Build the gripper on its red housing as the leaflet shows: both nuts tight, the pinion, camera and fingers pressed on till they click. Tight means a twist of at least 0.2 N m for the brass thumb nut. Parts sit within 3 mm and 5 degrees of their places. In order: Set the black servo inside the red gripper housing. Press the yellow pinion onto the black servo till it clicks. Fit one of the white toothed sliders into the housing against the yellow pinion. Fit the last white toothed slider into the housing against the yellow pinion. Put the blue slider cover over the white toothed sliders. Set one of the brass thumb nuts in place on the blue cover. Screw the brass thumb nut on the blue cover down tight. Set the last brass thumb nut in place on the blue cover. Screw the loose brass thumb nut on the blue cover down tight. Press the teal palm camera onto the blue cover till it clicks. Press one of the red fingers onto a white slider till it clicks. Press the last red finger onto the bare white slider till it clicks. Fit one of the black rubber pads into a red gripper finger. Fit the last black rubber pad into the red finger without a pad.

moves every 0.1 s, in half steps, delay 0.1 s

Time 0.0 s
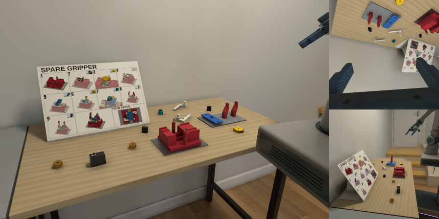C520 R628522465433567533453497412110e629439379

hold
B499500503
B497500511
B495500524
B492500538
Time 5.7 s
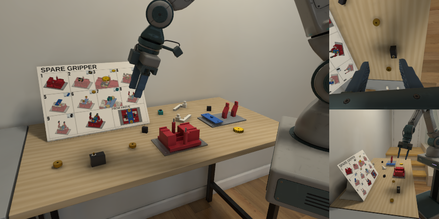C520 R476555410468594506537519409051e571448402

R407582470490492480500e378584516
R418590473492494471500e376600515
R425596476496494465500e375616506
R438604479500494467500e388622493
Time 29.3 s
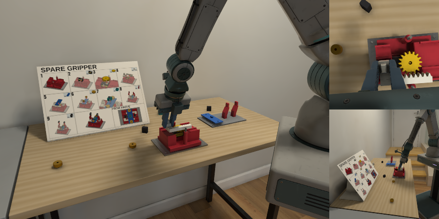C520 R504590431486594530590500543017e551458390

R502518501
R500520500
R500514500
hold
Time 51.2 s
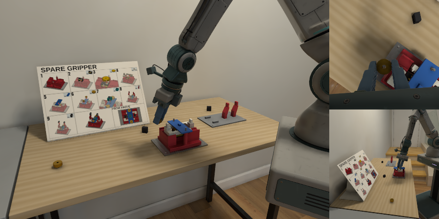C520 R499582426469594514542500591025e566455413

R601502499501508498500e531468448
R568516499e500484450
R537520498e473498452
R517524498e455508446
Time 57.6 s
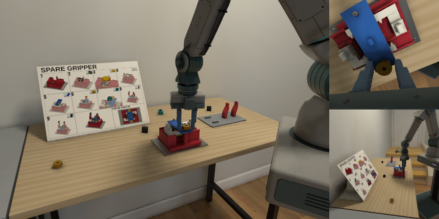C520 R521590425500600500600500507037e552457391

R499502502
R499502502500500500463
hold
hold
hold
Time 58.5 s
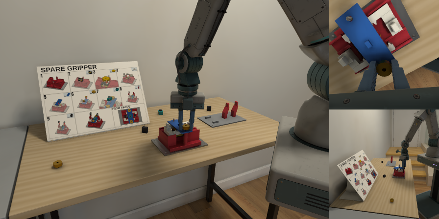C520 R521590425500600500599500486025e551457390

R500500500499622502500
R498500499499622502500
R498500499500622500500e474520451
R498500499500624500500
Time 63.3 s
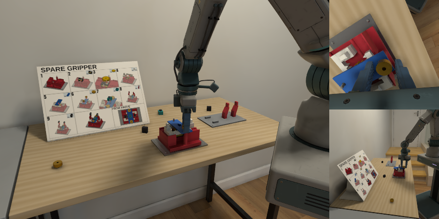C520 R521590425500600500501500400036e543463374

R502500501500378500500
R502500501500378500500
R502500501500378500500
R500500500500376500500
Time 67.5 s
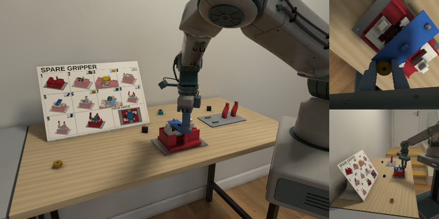C520 R521590426500600501525499597024e528491347

R498498499499576502500
hold
hold
R502502501500492500500
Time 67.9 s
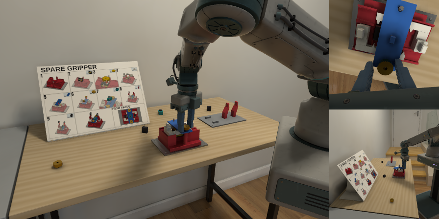C520 R520590425500600500572500570037e527495345

R503500500500452500500e502492504
R502500501501408498500
R502500501501382498500
R500500500501378498500e511468518
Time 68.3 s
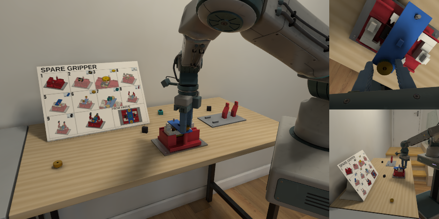C520 R521590425500600500538500593037e527493346

R500498500500378500500
R500500500500376500500e512468521
R500500500500376500500
R500500500501376498500
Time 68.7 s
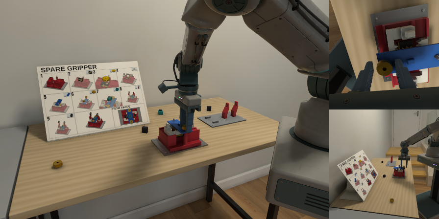C520 R521590425500600500465500594037e530486351

R500498500501376498500e515464524
R502500501502376501500
R500500500500376500500
R500500500500376500500e517466530
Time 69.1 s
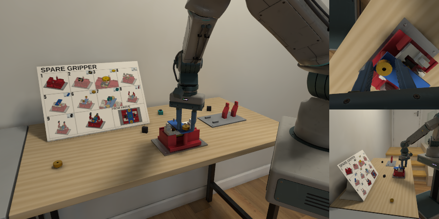C520 R521590425500600500403500524037e533479356

R500498500500376500500
R500500500500378500500
R500498503502378501500
R500500503502378501500
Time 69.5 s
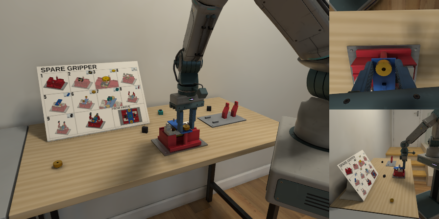C520 R521590425500600500418500442037e537472363

R501500498500376500500
R501500498501376498500
R500498500500376500500e521474538
R500498500500378500500
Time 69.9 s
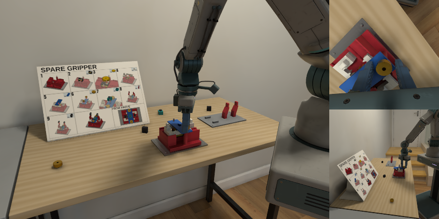C520 R521590425500600500491500400037e542465372

R500500500500378500500
R500500500500376500500
R500500500500376500500
R500500500500378500500
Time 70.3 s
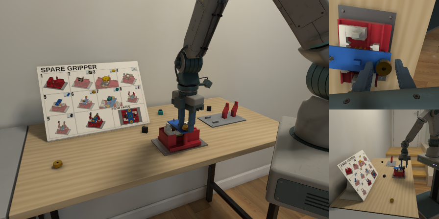C520 R521590425500600500570500428037e546460380

R500500500500378500500
R500500500500384500500
R500498500500424500500
hold
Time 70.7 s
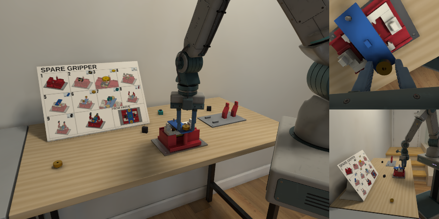C520 R521590425500600500600500502037e551457389

R501500498500496500500
hold
hold
R500500503
R500502503500500500463
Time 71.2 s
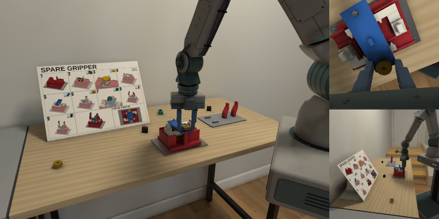C520 R521590425500600500600500507037e552457390

hold
hold
hold
R500500500500508500500
R500500500500548500500
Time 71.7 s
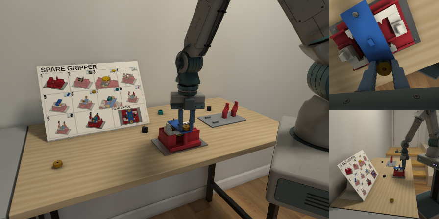C520 R521590425500600500600500507025e551457390

R500500500500592500500
R500500500500618500500
R500500500500622500500
R500500500500622500500e474520451
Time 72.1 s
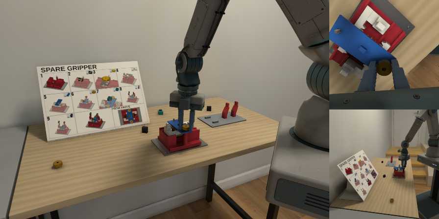C520 R521590425500600500590500456025e549459385

R500500500500624500500
R500500500500624500500
R500500500500624500500
R500500500500622500500
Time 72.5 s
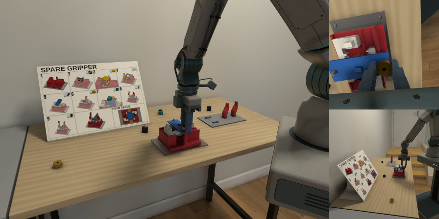C520 R521590425500600500526500403025e544463376

R498500499499622502500
R500500500499624502500
R500500500500624500500e476536452
R500500500500624500500
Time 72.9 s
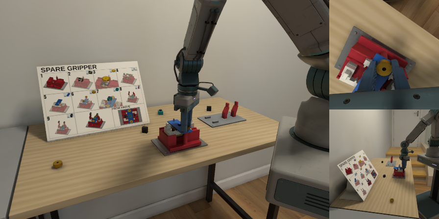C520 R521590425500600500444500417025e539468368

R500500500500622500500
R500500500500622500500
R500498500500624500500e479538462
R500498500499624502500
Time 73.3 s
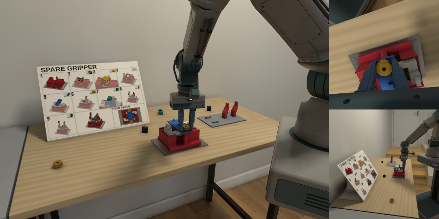C520 R521590425500600500403500478025e535475359

R500498500499624502500
R500498500500624500500e486540469
R501498498500624500500
R501498498500622500500
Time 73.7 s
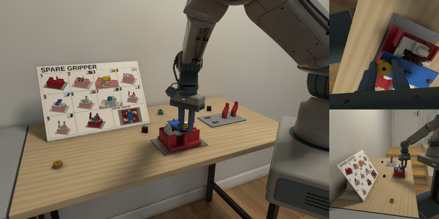C520 R521591425500600500427500568025e531483353

R501498498499622502500e487536478
R501498498499624502500
R501498498500624500500
R501498498498624499500e490532483
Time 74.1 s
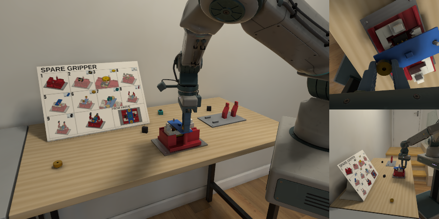C520 R521591426500600500503500600025e528490348

R501498498499616502512
R501498498499576502500
R503500500500532500500
hold
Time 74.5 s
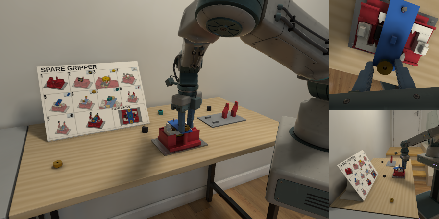C520 R521590425500600500570500571037e527495345

R500500500498492499500
R500500500500452500500e501492506
R500500500500408500500
R500500500500382500500
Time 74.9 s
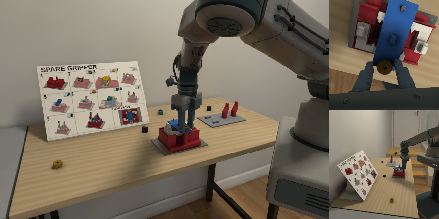C520 R521590425500600500563500577037e527495346

R500500500501376498500e510470517
R500498503503376500500
R500500500500376500500e511468518
R500498500500376500500
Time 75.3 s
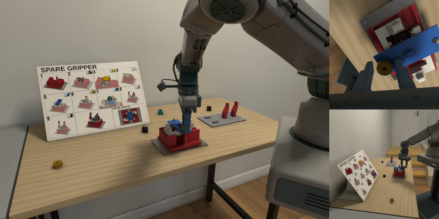C520 R521591425500600500496500600037e529489349

R500500500500376500500
R500498500502376501500e515466524
R502500501503378500500
R502500501501378498500
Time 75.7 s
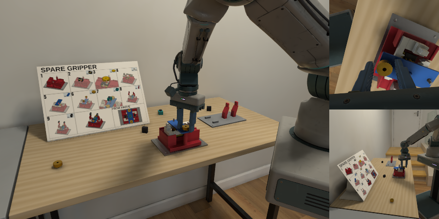C520 R521590425500600500415500553037e532481354

R500500500501376498500
R500498500500376500500
R500500500500376500500e519464534
R500500500500378500500
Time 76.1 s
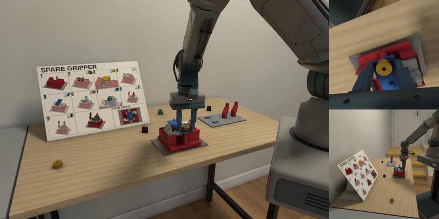C520 R521590425500600500404500471037e536474361

R500500500500376500500
R499498502500376500500
R500498503500376500500
R499500502500378500500e522474541
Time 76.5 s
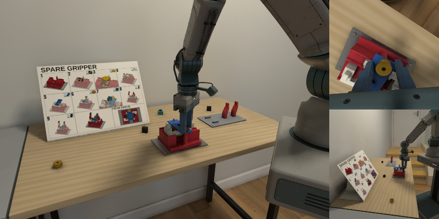C520 R521590425500600500460500408037e540467369

R500500500502378501500
R500500500502378501500
R502500501500376500500
R502500501501376498500
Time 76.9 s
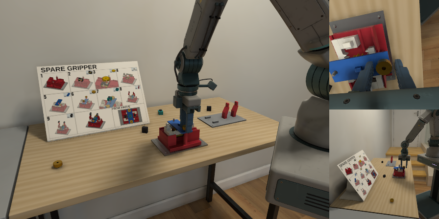C520 R521590425500600500543500410037e545462377

R500500500500376500500
R500500500500378500500
R500500503500386500500
R500500500501424498500
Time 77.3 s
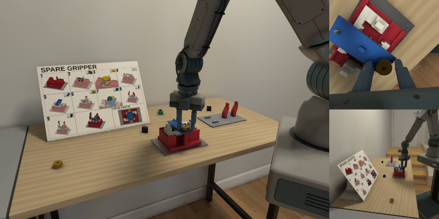C520 R521591425500600500593500464037e550458387

R500498500
hold
hold
hold
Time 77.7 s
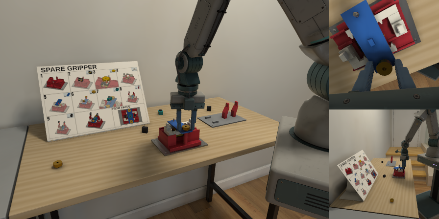C520 R521590425500600500600500508037e551457389

R500500500500500500463
hold
R500500500
hold
R500500500499526502500
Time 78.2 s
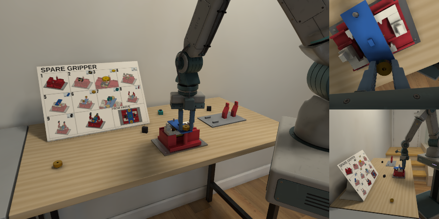C520 R521590426500600500600500507025e551457389

R500500500499572502500e485508474
R500500500499608502500
R500500500500622500500
R500500500500624500500
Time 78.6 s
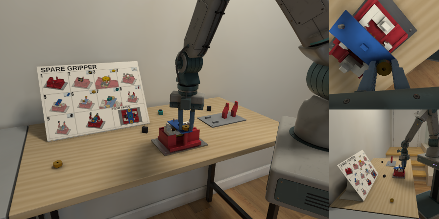C520 R521590426500600500594500466025e549459385

R500500500500624500500
R498500499500622500500
R498500499500622500500
R498500499499622502500
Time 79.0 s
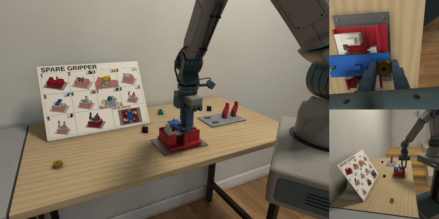C520 R521590425500600500536500407025e544462376

R498500499499624502500
R498500499500624500500e476534452
R500500500500624500500
R500500500500622500500
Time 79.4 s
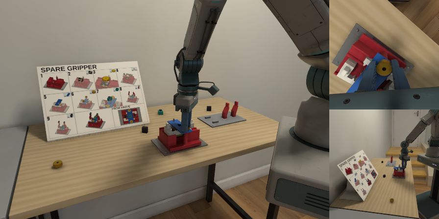C520 R521590425500600500462500407025e539468368

R500500500500622500500e477538458
R500500500500624500500
R500500500500624500500
R500498500500624500500
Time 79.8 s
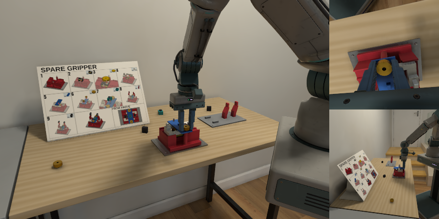C520 R521590425500600500405500467025e535475359

R500498500500624500500e482540467
R500498500499624502500
R500498500499622502500
R500498500500622500500e485538474
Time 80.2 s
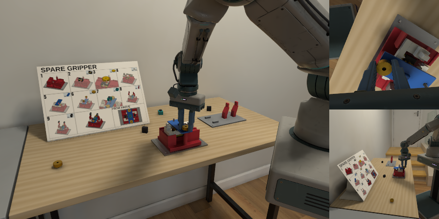C520 R521590425500600500414500551025e531483353

R500498500500624500500
R501498498500624500500
R501498498500624500500e490534480
R501498498500624500500
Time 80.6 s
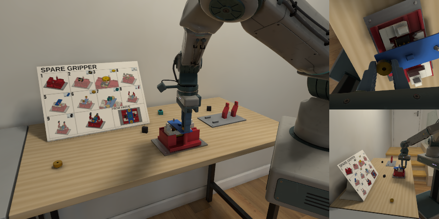C520 R521591425500600500482500598025e529490349

R501498498499624502500e490534483
R501498498499598502512
R501498498500552500500
hold
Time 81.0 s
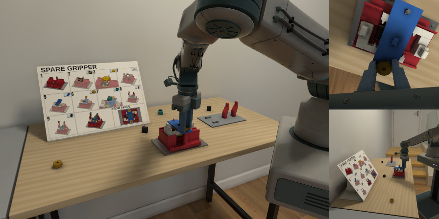C520 R521591426500600500562500578026e527496345

hold
R500502500500474500500
R500500500500428500500
R502500501500392500500e508474513
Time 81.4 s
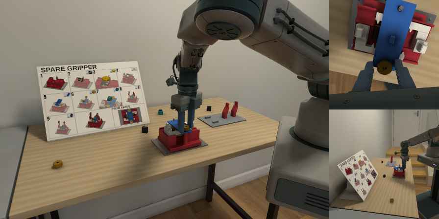C520 R521590425500600500568499573037e527496345

R502498501500378500500
R501500498500376500500
R500498500500376500500e511468518
R502500501501376498500
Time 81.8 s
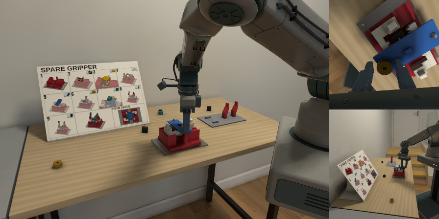C520 R521590425500600500496500600037e529489349

R499500502501376498500
R500500500500376500500e512464524
R500498500500378500500
R500500500502378501500
